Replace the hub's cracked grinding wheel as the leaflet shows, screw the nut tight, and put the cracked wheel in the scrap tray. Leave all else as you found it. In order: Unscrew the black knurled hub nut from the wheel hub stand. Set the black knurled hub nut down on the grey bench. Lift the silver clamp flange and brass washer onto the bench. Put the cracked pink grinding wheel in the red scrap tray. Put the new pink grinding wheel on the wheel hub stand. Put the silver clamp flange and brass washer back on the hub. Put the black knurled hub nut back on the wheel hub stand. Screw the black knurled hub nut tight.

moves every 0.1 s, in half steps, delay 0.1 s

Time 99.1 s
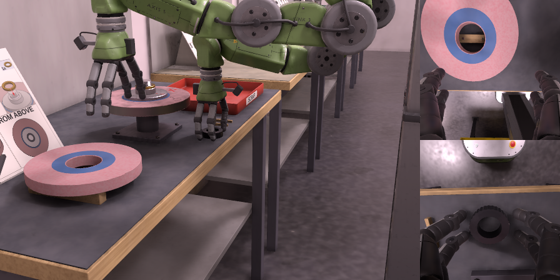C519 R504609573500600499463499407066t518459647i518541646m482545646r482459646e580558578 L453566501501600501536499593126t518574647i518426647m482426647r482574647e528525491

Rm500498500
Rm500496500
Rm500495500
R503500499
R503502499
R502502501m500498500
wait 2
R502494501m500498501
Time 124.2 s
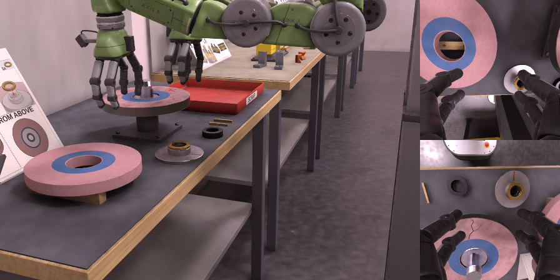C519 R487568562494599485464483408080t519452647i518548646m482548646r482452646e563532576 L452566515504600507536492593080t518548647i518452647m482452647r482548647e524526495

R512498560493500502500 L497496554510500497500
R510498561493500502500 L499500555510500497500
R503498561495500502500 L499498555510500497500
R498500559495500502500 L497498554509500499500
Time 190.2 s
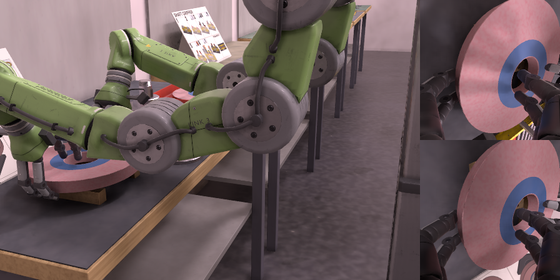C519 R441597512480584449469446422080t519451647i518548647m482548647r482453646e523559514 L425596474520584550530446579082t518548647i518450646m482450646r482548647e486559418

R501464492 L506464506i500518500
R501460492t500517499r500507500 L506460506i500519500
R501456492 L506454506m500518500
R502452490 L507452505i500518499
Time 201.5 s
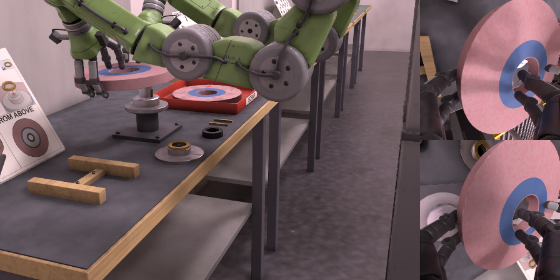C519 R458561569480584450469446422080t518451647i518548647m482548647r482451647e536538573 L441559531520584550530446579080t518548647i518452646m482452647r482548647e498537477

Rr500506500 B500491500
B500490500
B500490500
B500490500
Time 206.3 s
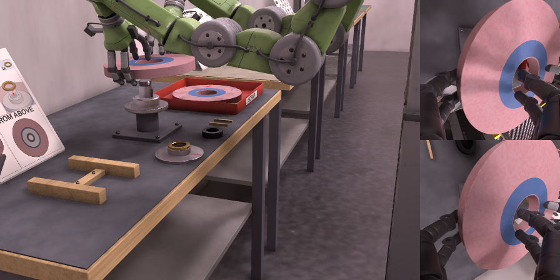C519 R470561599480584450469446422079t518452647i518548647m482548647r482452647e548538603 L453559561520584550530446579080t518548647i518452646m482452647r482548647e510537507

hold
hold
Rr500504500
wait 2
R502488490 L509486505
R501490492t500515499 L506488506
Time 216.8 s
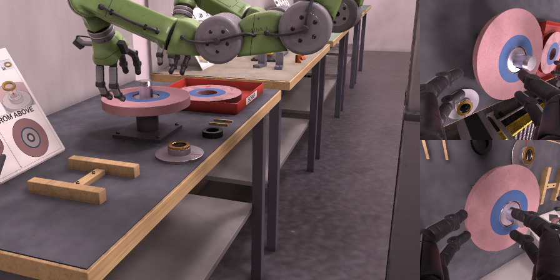C519 R477568602479588457468452418064t518459647i518539646m482539646r482461646e558539599 L448566547516585550532447579080t518548647i518452647m482452647r482548647e512534499

R565496455515500493500 L509496435482490502500
R560496447513498492500i500501500m500501500 L509496433478488503500
R548498439514498490500 L507496432476488502500
R532502431514500490500 L507496432476488502500
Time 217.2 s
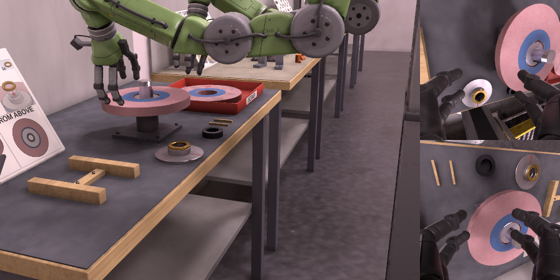C519 R490567592483593467466463413065t518459646i518540647m482540647r482459646e568540590 L449566533511591540527459587080t518548647i518452647m482452647r482548647e516533496

R515504424514500490500 L507498432475488504500
R499504421513500492500 L507498432475488504500
R490502422515500493500 L507498432475488504500
R486502422515500493500 L507498432475488504500
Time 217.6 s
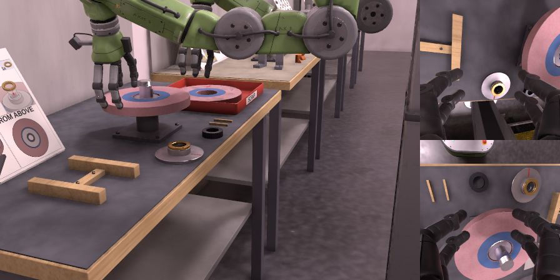C519 R493569578488596476464474410065t518459646i518541647m482541647r482459646e569540584 L450566519506596526520473594080t518548647i518452647m482452647r482548647e520531494

R485502424513500492500 L508500437476488502500
R485502424513500494500 L508498443478490503500
R485502424513500494500 L507496451482492502500
R485502424515500495500 L506498460485492501500
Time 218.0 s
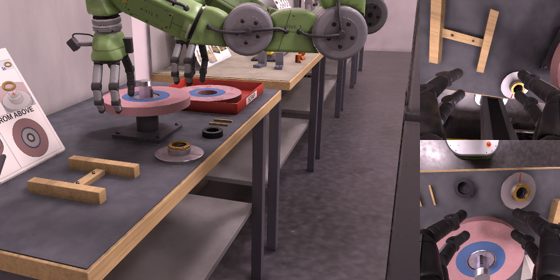C519 R489570560494599489463488408066t518459646i518541647m482541647r482459646e561537574 L451566504502600509512491599080t518548647i518452647m482452647r482548647e525529491

R485502424513500494500 L505498468489494502500
R486504427510500495500 L504500478491496501500
R487514431507500498500 L503498486494498500500
R489530436e489480471 Le507474498
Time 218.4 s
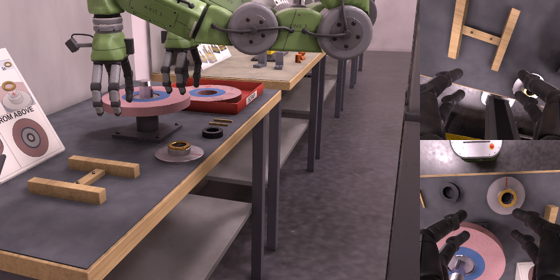C519 R486571546499600498462498407066t518459646i518541647m482541647r482459646e556534567 L452566498501600502508498600080t518548647i518452647m482452647r482548647e526528491

R492544450 L504498501e506476500
R498558470
R501566485
R501564496
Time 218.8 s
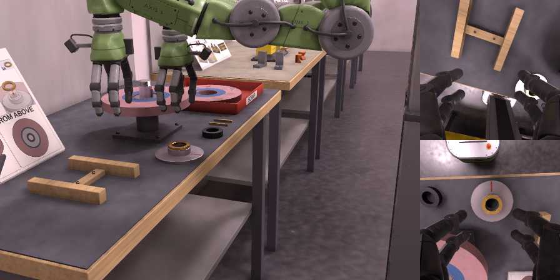C519 R484580535500600500462500407066t518459646i518541647m482541647r482459646e554534561 L452566497501600501508499600080t518548647i518452647m482452647r482548647e527525491

R502556501
R504546501
R504536501
R504526501
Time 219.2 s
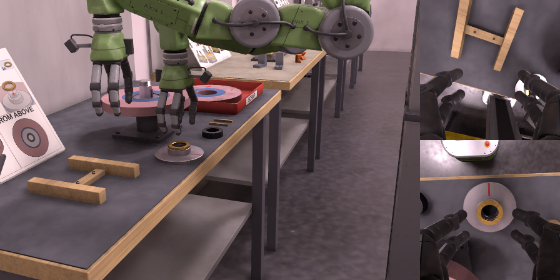C519 R483593534499600499462499407066t518459646i518541647m482541647r482459646e555541561 L452566497501600501508499600080t518548647i518452647m482452647r482548647e527525491

R504516501
hold
hold
hold
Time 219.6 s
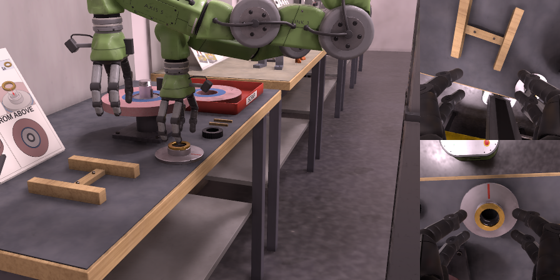C519 R484597534499600499462499407066t518459646i518541647m482541647r482459646e555543562 L452566497501600501508499600080t518548647i518452647m482452647r482548647e527525491

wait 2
R501498503
L503498503
R503498503
L504498501
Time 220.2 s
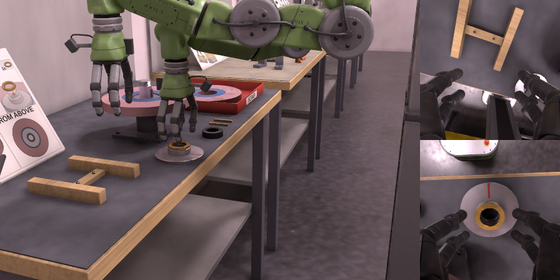C519 R483597534499600499462499407066t518459646i518541647m482541647r482459646e555543562 L452566497501600501508499600080t518548647i518452647m482452647r482548647e527525491

hold
Rt500502500i500498500m500498500r500502500
R502502501t500503500i500496500m500496500r500505500
R502508501t500512499i500483498m500483498r500517498
R502514501t500501500i500499500m500499500r500501500
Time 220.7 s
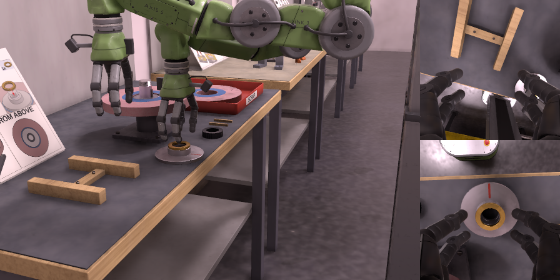C519 R483597534499600499462499407062t518461646i518539647m482539647r482461646e555543562 L452566497501600501508499600080t518548647i518452647m482452647r482548647e527525491

R499518502t500499500i500502500m500502500r500497500
R501522503m500506501r500494501
R502522501
R502520501
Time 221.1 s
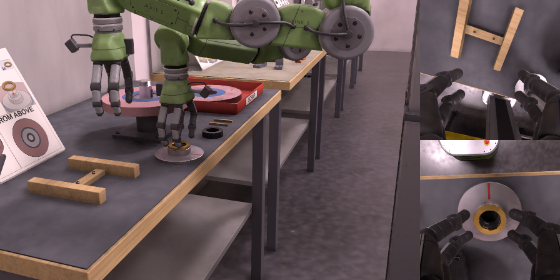C519 R483602534499600499462499407057t518463646i518536646m482536647r482464646e555545562 L452566497501600501508499600080t518548647i518452647m482452647r482548647e527525491

R502520501
R502516501498500499500
R501510503
R501506503
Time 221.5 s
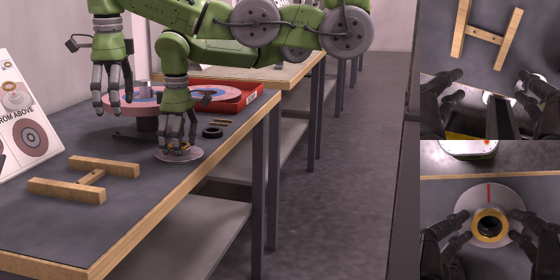C519 R483606534499600499462499407057t518463646i518536646m482537647r482463647e555546562 L452566497501600501508499600080t518548647i518452647m482452647r482548647e527525491

R504502501
hold
Rt500502500i500498500m500498500r500502500
Rt500508500i500492500m500492500r500508500
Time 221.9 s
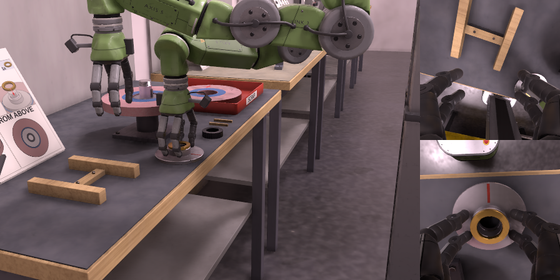C519 R483607534500600498462498407057t518463646i518536646m482537647r482463647e555546562 L452566497501600501508499600080t518548647i518452647m482452647r482548647e527525491

Rt500512500i500488500m500488500r500512500
Rt500508500i500492500m500492500r500508500
Rt500506498i500490497m500490497r500510497
Rt500518493i500473490m500473490r500527490
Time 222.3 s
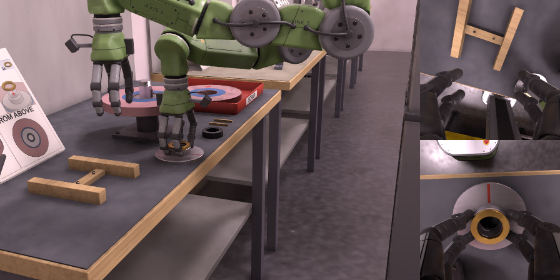C519 R483607534500600498462498407044t519470647i518530647m482530647r482470647e555546562 L452566497501600501508499600080t518548647i518452647m482452647r482548647e527525491

Rt500529488i500459481m500459480r500541481
Rt500530488i500458480m500459480r500542480
Ri500459481
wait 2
R502496501500500500500
hold
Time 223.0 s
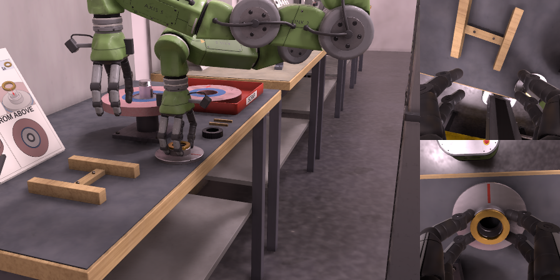C519 R483607534500600499463499407040t519472646i518528646m482527646r482472646e555546562 L452566497501600501508499600080t518548647i518452647m482452647r482548647e527525491

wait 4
R502494501
hold
hold
R502490501
R502482501
R502474501
R502466501
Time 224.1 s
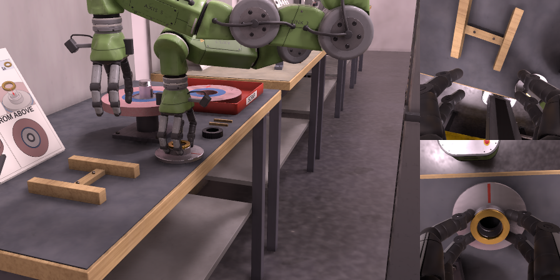C519 R483605534500600498463499407040t520472646i518528646m482527646r482472646e555546562 L452566497501600501508499600080t518548647i518452647m482452647r482548647e527525491

R502454501
R503448499
R503444499
R504444499
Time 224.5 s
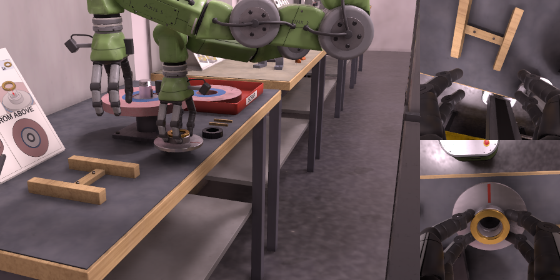C519 R483598534500600498463498407040t520472646i518528646m482527646r482472646e555544562 L452566497501600501508499600080t518548647i518452647m482452647r482548647e527525491

R504440501
R504442501
R502442501
R502442501
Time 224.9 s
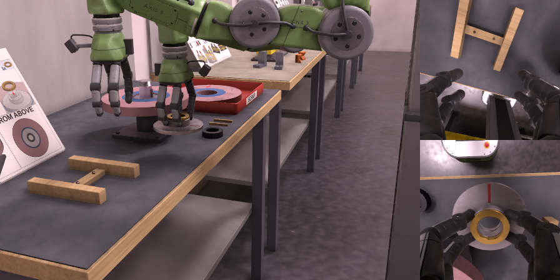C519 R483585534500600498463498407040t520472646i518528646m482527646r482472646e554538562 L452566497501600501508499600080t518548647i518452647m482452647r482548647e527525491

R502442501
R502442501i501459480m501460481r501540480
R504442501i501459480m501460481r501540480
R504442501i501459480m501460481r501540480
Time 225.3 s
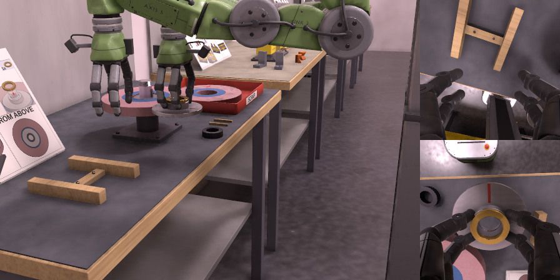C519 R483574534500600498463498407040t520472646i518528646m482527646r482472646e553532561 L452566497501600501508499600080t518548647i518452647m482452647r482548647e527525491

R500442506i501459480m501460481r501540480
R495444513i501459480m501460481r501540480
R492450523i501459480m501460481r501540480
R487458531t498529488i501459480m501460481r501540480
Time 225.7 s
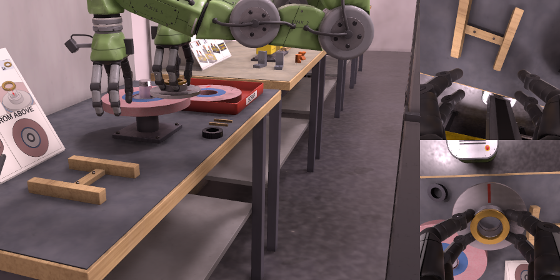C519 R481564537500600498463498407040t520472646i518528646m482527646r482472646e551524562 L452566497501600501508499600080t518548647i518452647m482452647r482548647e527525491

R482470538i501459480m501460481r501540480
R480478544i501459480m502460481r502540480
R482486544i502459480m502460481r502540480
R482490544i502459480m502460481r502540480
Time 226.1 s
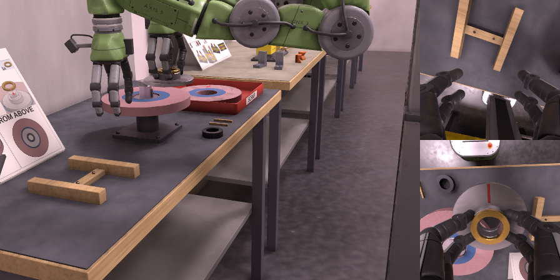C519 R477561545500600498463498407040t519472646i518528646m482528646r482472646e547521565 L452566497501600501508499600080t518548647i518452647m482452647r482548647e527525491

R482492544501498503500i502459480m502460481r502540480
R482492544i502459480m502460481r502540480
R482492544i502459480m502460481r502540480
R482490544i502459480m502460481r502540480
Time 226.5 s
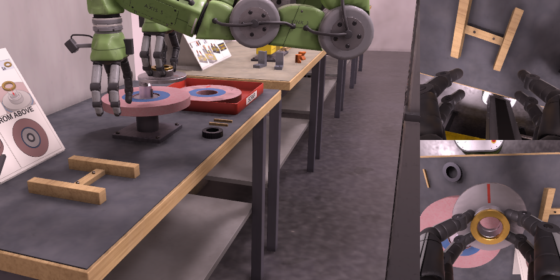C519 R472561554499600499464499407040t519472646i518528646m482528646r482472646e545520568 L452566497501600501508499600080t518548647i518452647m482452647r482548647e527525491

R483492547i502459480m502460481r502540480
R481492546i502459480m502460481r502540480
R482492544i502459480m502460481r502540480
R482492544i502459480m502460481r502540480
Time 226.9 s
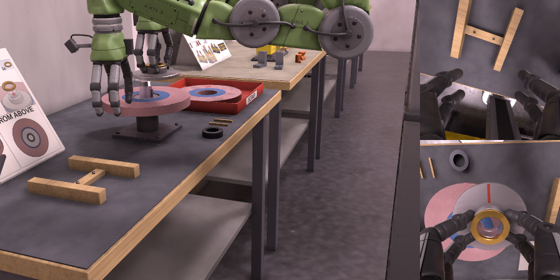C519 R467561563500600499464499407040t519472646i518528646m482528646r482472646e542519572 L452566497501600501508499600080t518548647i518452647m482452647r482548647e527525491

R479492546i502459480m502460481r502540480
R480490544i502459480m502460481r502540480
R481490546i502459480m502460481r502540480
R484490545i502459480m502460481r502540480
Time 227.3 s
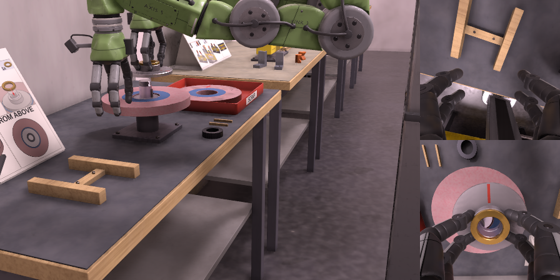C519 R461561574500600499464499407040t519472646i518528646m482528646r482472646e536517577 L452566497501600501508499600080t518548647i518452647m482452647r482548647e527525491

R485492541i502459480m502460481r502540480
R488494534i502459480m502460481r502540480
R494502523i502459480m502460481r502540480
R498508512i502459480m502460481r502540480
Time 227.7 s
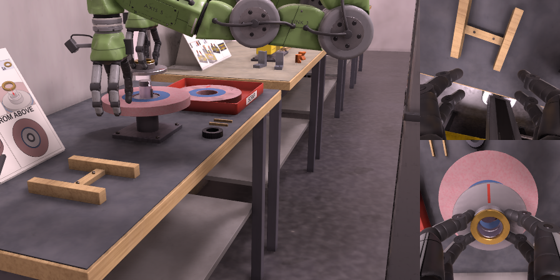C519 R457562582499600499464499407040t519472646i518528646m482528646r482472646e533516581 L452566497501600501508499600080t518548647i518452647m482452647r482548647e527525491

R503508503i502459480m502460481r502540480
R504502501i502459480m502460481r502540480
Ri502459480m502460481r502540480
Ri502459480m502460481r502540480
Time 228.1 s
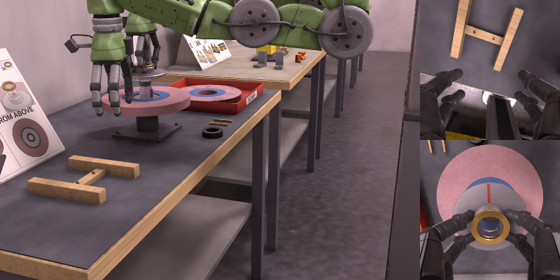C519 R457565582499600499464499407040t519472646i518528646m482528646r482472646e533517581 L452566497501600501508499600080t518548647i518452647m482452647r482548647e527525491

Ri502459480m502460481r502540480
Ri502459480m502460481r502540480
R504492499i502459480m502460481r502540480
Ri502459480m502460481r502540480
R506494500i502459480m502460481r502540480
Ri502459480m502460481r502540480
R506492500i502459480m502460481r502540480
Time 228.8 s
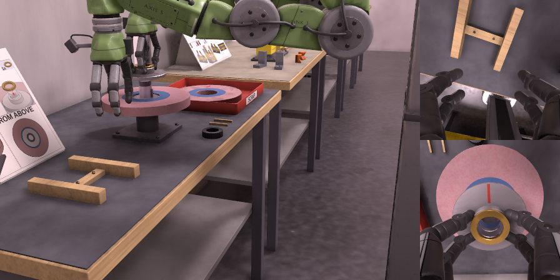C519 R457565582499600499464499407040t519472646i518528646m482528646r482472646e533518581 L452566497501600501508499600080t518548647i518452647m482452647r482548647e527525491

Ri502459480m502460481r502540480
Ri502459480m502460481r502540480
Ri502459480m502460481r502540480
R504494499i502459480m502460481r502540480
R506498500498500499500i502459480m502460481r502540480
R506500500i502459480m502460481r502540480
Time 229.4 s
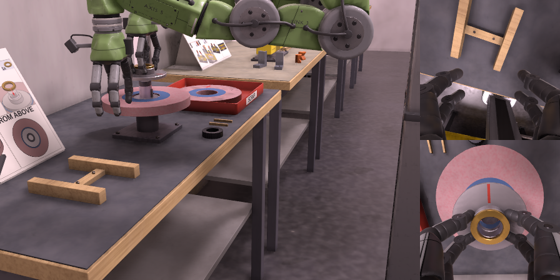C519 R458566582500600498464498407040t519472646i518528646m482528646r482472646e533518581 L452566497501600501508499600080t518548647i518452647m482452647r482548647e527525491

R504500501i502459480m502460481r502540480
R504498499i502459480m502460481r502540480
R504498499i502459480m502460481r502540480
Ri502459480m502460481r502540480
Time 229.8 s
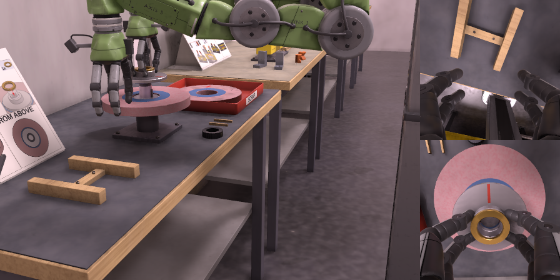C519 R458567582500600498464498407040t519472646i518528646m482528646r482472646e533519581 L452566497501600501508499600080t518548647i518452647m482452647r482548647e527525491

R504496499i502459480m502460481r502540480
Ri502459480m502460481r502540480
R506496502i502459480m502460482r502540481
R504496501i502459480m502460482r502540481
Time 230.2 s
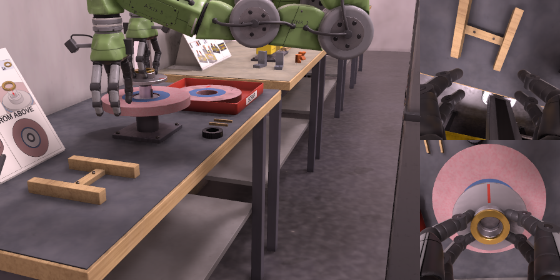C519 R458568582500600498464498407040t519472646i518528646m482528646r482472646e534520581 L452566497501600501508499600080t518548647i518452647m482452647r482548647e527525491

R504496501i502459480m502460481r502540480
R504496501i502459480m502460481r502540481
Ri502459480m502460481r502540481
R504496499i502459480m502460481r502540481
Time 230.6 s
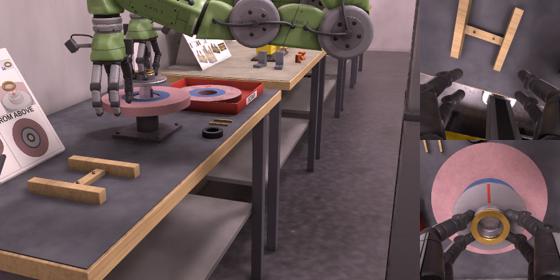C519 R458569582500600498464498407040t519472646i518528646m482528646r482472646e534521581 L452566497501600501508499600080t518548647i518452647m482452647r482548647e527525491

R504496499i502459480m502460481r502540480
R506498500i502459480m502460481r502540480
R506496500i502459480m502460481r502540481
R504496499i502459480m502460481r502540481
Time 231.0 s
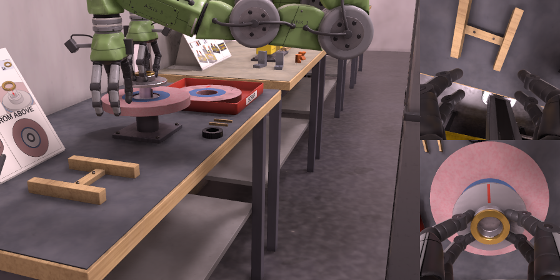C519 R458570582500600498464498407040t518472646i518528646m482528646r482472646e534521581 L452566497501600501508499600080t518548647i518452647m482452647r482548647e527525491

R504496501i502459480m502460481r502540481
R504496501i502459480m502460481r502540480
Ri502459480m502460481r502540481
R504494499i502459480m502460481r502540481
